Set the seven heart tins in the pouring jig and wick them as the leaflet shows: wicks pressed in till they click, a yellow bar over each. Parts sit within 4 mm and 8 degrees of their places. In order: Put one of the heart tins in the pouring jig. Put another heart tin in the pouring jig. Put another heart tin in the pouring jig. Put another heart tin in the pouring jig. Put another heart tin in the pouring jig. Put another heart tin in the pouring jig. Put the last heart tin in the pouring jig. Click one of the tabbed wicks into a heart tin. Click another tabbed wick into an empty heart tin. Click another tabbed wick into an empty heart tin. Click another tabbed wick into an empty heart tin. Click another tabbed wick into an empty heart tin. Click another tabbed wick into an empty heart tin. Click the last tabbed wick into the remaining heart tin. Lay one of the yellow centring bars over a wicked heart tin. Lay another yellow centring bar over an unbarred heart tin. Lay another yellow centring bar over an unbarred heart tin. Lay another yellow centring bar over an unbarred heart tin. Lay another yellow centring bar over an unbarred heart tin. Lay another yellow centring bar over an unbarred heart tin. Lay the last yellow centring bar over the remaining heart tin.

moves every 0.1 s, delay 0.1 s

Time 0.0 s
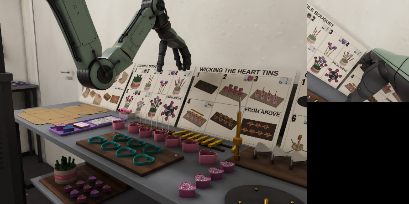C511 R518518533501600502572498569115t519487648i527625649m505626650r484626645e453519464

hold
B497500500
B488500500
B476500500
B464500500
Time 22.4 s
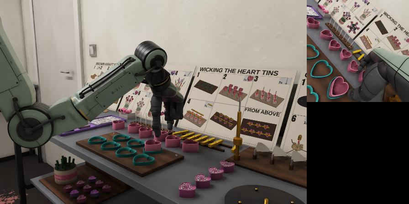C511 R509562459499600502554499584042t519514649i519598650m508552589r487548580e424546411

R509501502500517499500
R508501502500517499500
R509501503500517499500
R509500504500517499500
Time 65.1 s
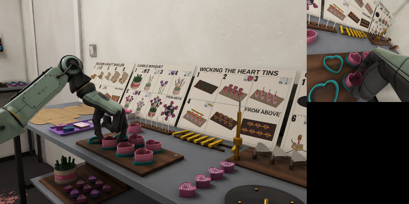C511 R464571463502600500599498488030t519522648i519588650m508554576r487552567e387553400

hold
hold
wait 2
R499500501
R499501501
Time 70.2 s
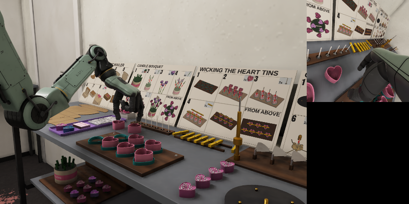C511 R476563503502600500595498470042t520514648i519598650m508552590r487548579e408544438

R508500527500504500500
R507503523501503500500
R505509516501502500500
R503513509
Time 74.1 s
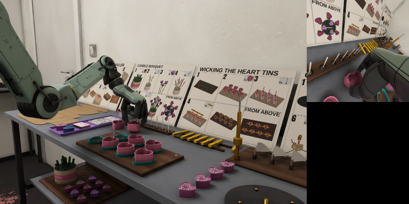C511 R480572516502600500594498465029t519522649i519588650m508552578r487550569e412539449

R492482488500498500500
R485488478500496500500m500502499r500502499
R479494473500496500500
R476499472499496500500
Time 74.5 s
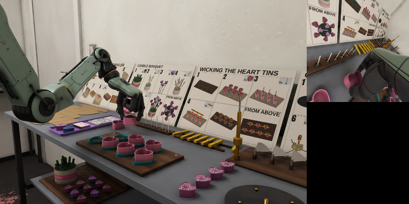C511 R475565509502600501595498468030t519522649i519588650m508553576r487551568e410541445

R475501472499495500500
R476500473499495501500
R476500472499495501500
R476500470499495501500
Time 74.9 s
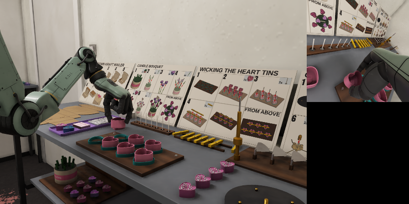C511 R465565497502600501597498475030t519522649i519588650m508554576r487552567e403547433

R477501471500496500500
R479501473500496500500
R481501476499496501500
R484501479499497501500
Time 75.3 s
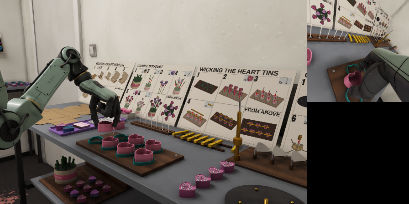C511 R455565485503600501598498482030t519522649i519588650m508554576r487552567e396551419

R487503483499497501500
R490505487
R494507492500499500500
R497507497
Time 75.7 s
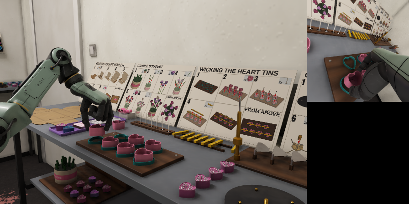C511 R450566478502600500599498486030t519522649i519588650m508554576r487552567e392552410

R499505499
hold
hold
hold
R501501500
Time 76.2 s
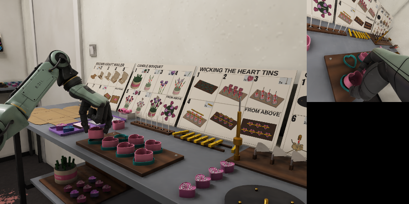C511 R449568477502600501599498486030t519522649i519588650m508554576r487552567e391553407

R502503500
R503504500
R502504500
R500505500
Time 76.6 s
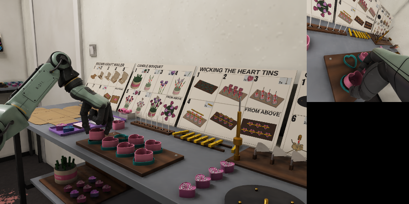C511 R450569477502600500599498486030t519522649i519588650m508554576r487552567e391553407

R499505500
R499505500
R499505500
R500504500
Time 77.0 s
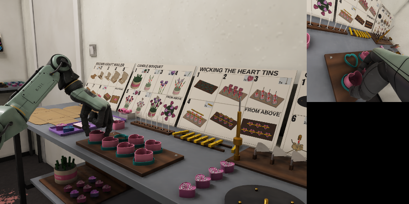C511 R450572477502600500599498486030t519522649i519588650m508554576r487552567e390553406

R500503500
R500502500
R500501500
R501501500
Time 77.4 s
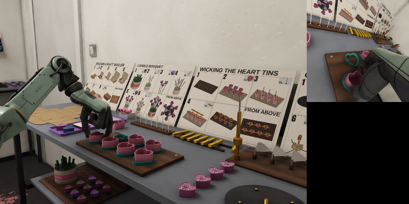C511 R450573477502600501599498486030t519522649i519588650m508554576r487552567e390553405

R501502499
hold
R500502500
R500503500
hold
R500500500
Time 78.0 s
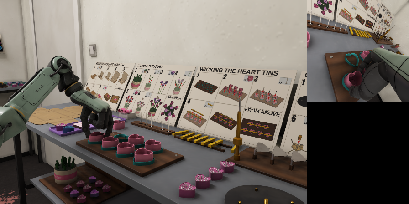C511 R450573477502600501599498486030t519521649i519588650m508554576r487552567e390553405

hold
hold
hold
hold
hold
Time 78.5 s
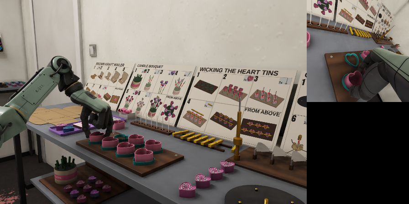C511 R450573477502600501599498486031t519521649i520588650m508554576r487552567e390553405

Rt501509499i502491498m500500499
Rt500504500i500496500m500500499
Rt500499500i500501500m500500501
Rm500500501
Rt500499500i500501500
Rt500499500i500501500
Rt500498500i500502500
Rt500494500i500507500m500499502r500499502
Rt500493500i500508500m500499506r500497507
Rt500496500m500500507r500497508
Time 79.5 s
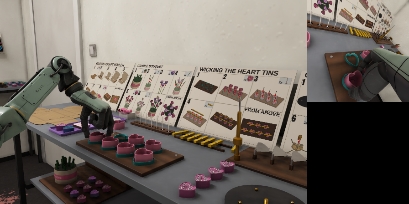C511 R450573477502600501599498486038t519516649i519594650m508553578r487551569e390553405

Rm500500507r500498508
Rm499500507r500499505
Rr500500504
Rr500500502
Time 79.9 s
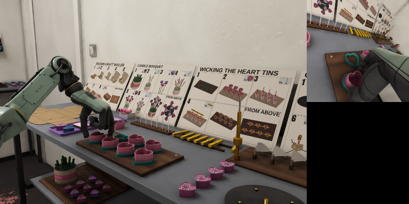C511 R450573477502600501599498486043t519514649i519599650m508553587r487548578e390553405

Rm500500502
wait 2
R500494500
R500488500
R500482502
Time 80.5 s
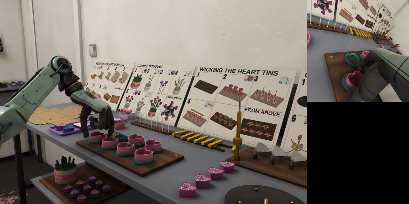C511 R450572477502600500599498486043t519514649i519599650m508553590r487549579e390553406

R501480506i500499500
R504486516500496500500
R506494526499492500500
R507498532500490500500
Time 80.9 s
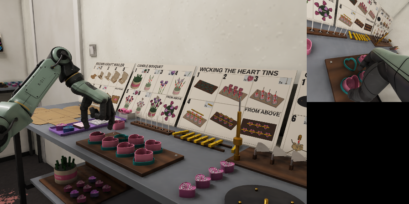C511 R451565481502600501599498488043t519514649i519598650m508553590r487549579e392552411

R506499535500490500500
R507499535500490500500
R508499535501490500500
R508500535501491500500
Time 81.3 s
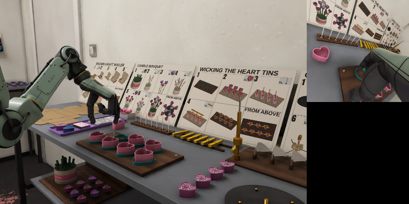C511 R454564496502600500600498504043t519514649i519598650m508553590r487549579e396551422

R508500535501491500500
R509500536501490500500
R510499536501490500500
R509499535501491500500
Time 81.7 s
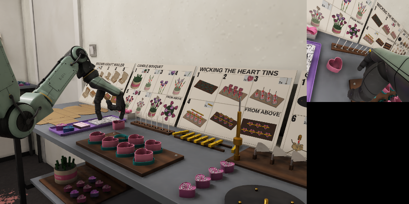C511 R458564512501600500598499518043t519514649i519598650m508553590r487549579e400548432

R507500532501491500500
R505501526502492499500
R503503520502493499500
R502508514501496500500
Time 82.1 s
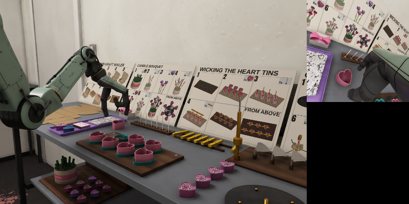C511 R461564526501600501595498531043t519514649i519598650m508553590r487549579e404544440

R502511508
R502511504
R502509501
R501506500
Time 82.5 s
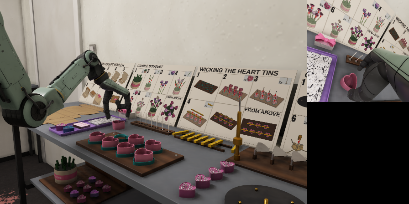C511 R462568530501600501594499534043t519514649i519598650m508553590r487549579e404544442

hold
hold
hold
R500504500
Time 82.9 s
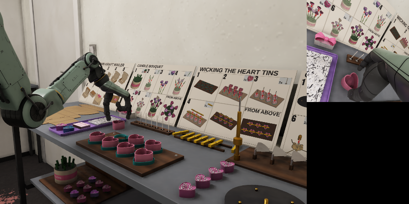C511 R462570530501600501594498534043t519514649i519598650m508553590r487549579e404544441

R500508500
R500511500
R500512500
R499510500
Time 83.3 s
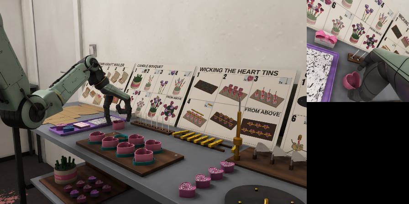C511 R462573530501600501594498534043t519514649i519598650m508553590r487549579e404544440

R499506500
R500503500
hold
hold
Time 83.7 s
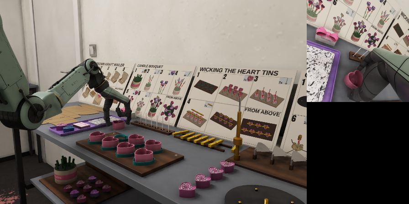C511 R462576530501600501594498534043t519514649i519598650m508553590r487549579e404545439

R500500500t500502500i500499500
Rt500505500i500496500
hold
Rt500505500i500495500
Rt500504500i500494500
Rt500504500i500494500
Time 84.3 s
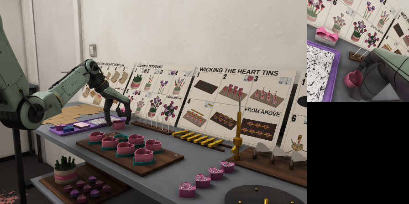C511 R462576530501600502594498534036t519518649i519594650m508553590r487549579e404545439

Rt500504500i500493500
Rt500499500i500498500
Rt501503500i501494499m500500499
Rt501508499i501491498m500500496r500500497
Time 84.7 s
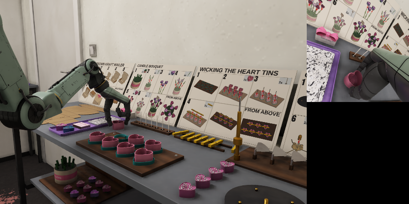C511 R462576530501600501594498534032t519520649i519590651m508553590r487549579e404545439

Rt501511498i501489498
Rt501511498i501491498m500500496r500500496
Rt501512498i501490498m500500496r500500497
Rm500500496r500500497
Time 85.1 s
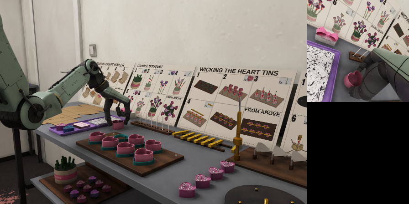C511 R462576530501600501594498534030t519521648i520588650m508553585r487549576e404545439

Rm500500496r500500497
R500499500m500500496r500501497
R500494500
R500487500t500511499m500500497r500501497
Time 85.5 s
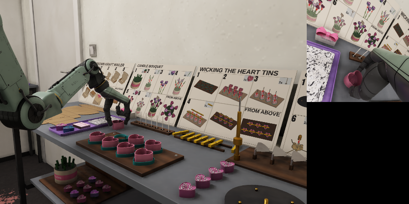C511 R462576530501600501594498534030t519521648i519588650m508553580r487549572e404545439

R500480500m500501497r500501497
R500477498500501500500
R502482487500504500500
R505490476500507500500m500500499r500501498
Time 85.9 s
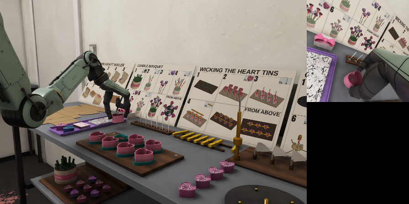C511 R462567529502600502594498533030t519521649i519588650m508554577r487550569e404544441

R507497468499510500500
R507500465499511500500
R507501465500511500500
R508500465499511500500
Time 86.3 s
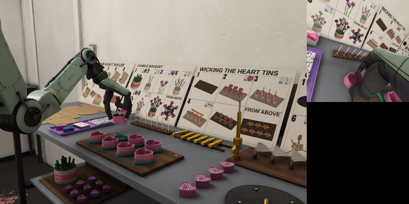C511 R465566515502600502598498519030t519521649i519588650m508554576r487551567e403546435

R508498463499512500500
R507498462499511500500
R506499463499511500500
R505500467499510500500
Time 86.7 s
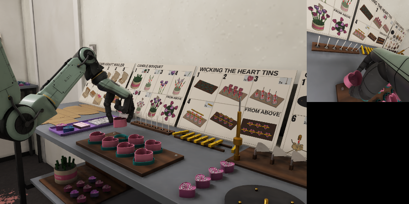C511 R468565499502600501600498502030t519521649i519588650m508554576r487551567e402549427

R506500471499509500500
R505500475499508500500
R504502481500506500500
R502505487500504500500
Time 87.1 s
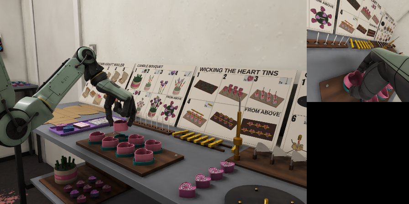C511 R470565486502600501599498488030t519521649i519588650m508554576r487551567e400550422

R501507492499502500500
R501507496
R501505498
hold
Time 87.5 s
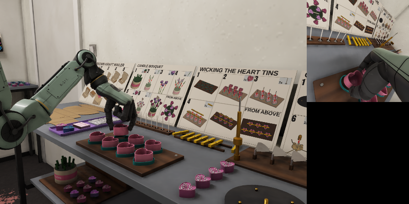C511 R470568483502600500599498486030t519521649i519588650m508554576r487551567e399551419

hold
hold
R499501501
R500503501
R500505500
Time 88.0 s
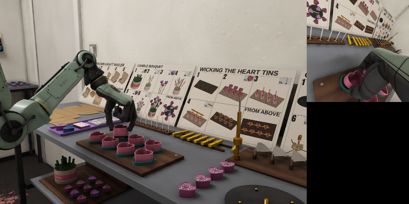C511 R470568483502600500599498486030t519521649i519588650m508554576r487551567e399551418

R500505500500501500500
R500504500
R500504501
R500504500
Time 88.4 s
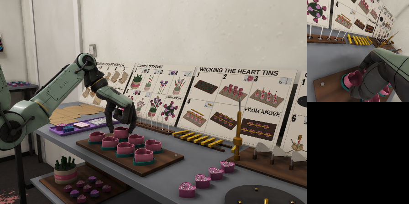C511 R470570483502600500599498485030t519521649i519588650m508554576r487551567e398551418

R500504500
R500504500
R500503500
R500502500
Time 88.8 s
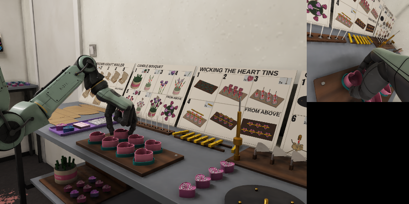C511 R470572483502600500599498485030t519521649i519588650m508554576r487551567e398551417

R500502500
hold
R500501500
hold
R500501500
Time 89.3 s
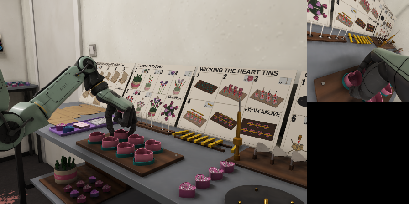C511 R471573483502600500599498485030t519521649i519588650m508554576r487551567e398551417

hold
R500501501
R500502501
hold
hold
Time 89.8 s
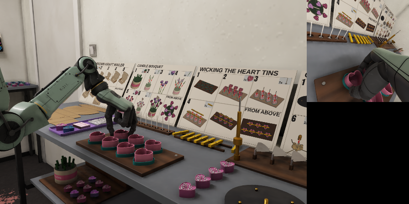C511 R471573484502600500599498485030t518522649i519588650m508554576r487551567e398551417

R500501500t502508499i501492499
Rt500503500i500497500
R500500500t500499500i500501500
hold
Rt500499500i500501500
Rt500499500
Rt500497500i500503500
Rt500494500i500507500m500499504r500499504
Rt501494500i500507500m500499508r500497507
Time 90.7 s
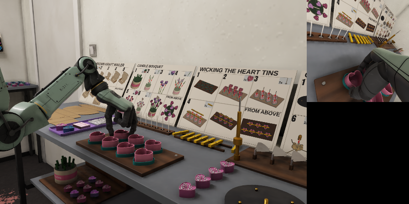C511 R471573484502600500599498485034t518519649i519591650m508554576r487551567e398551417

Rt501497500m500499510r500497508
Rr500499507
Rm500500506r500500506
hold
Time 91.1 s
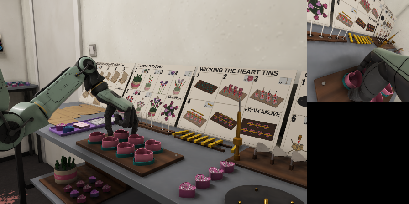C511 R471573484502600500599498485042t519514649i519597650m508552586r487548575e398551417

hold
R500494500r500500501
R500487500
R500480501
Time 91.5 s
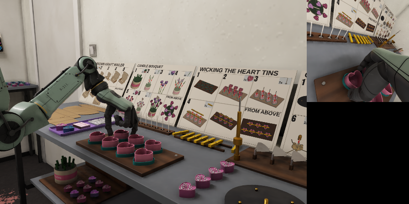C511 R471572484502600500599498485042t519514649i519597650m508552589r487548579e398551417

R502476503500499500500
R508479505500495500500
R515485509500490500500t500502500i500498500
R522492513500486500500t500505500i500495500
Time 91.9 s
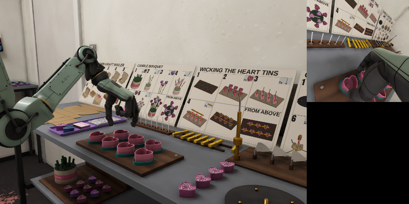C511 R472563485502600501599498488042t519514649i519597650m508552589r487548580e401550422

R528496517500484500500t500509500i500491500
R529497518500483500500t500511500i500490500
R529497519500482500500t500511500i501489500
R529497518501482500500t500510500i501489500
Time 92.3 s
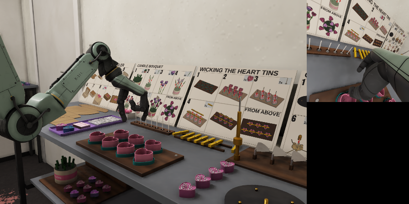C511 R483561492501600500599499512030t519522649i519590650m508552589r487548580e408548426

R530497518501482499500t501509500i501494500
R532498519501482499500t500503500i500495500
R533498520501483500500t500504500i500497500
R532498519501483500500t500502499i500495499
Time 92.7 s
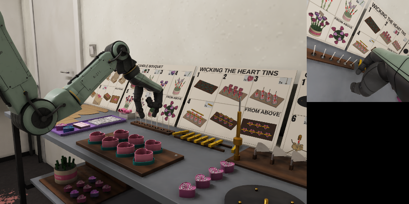C511 R497560500501600500592499539014t519533649i520580650m508552589r487548580e417544431

R530498518502482499500t500501500i500499500
R527498516502483499500t500501500
R522501514501485499500
R516508510501490500500
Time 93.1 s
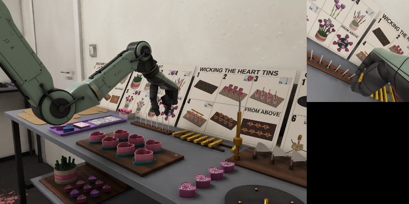C511 R510559509500600501579499561012t519534649i520578650m508552589r487548580e429539436

R511515507501495500500
R506519504
R502518502
R500514501
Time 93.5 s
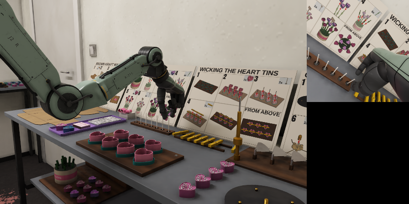C511 R515564512500600502572499569011t519535649i520578650m508552589r487548580e433536437

R499510501
R499506500
hold
R500500500
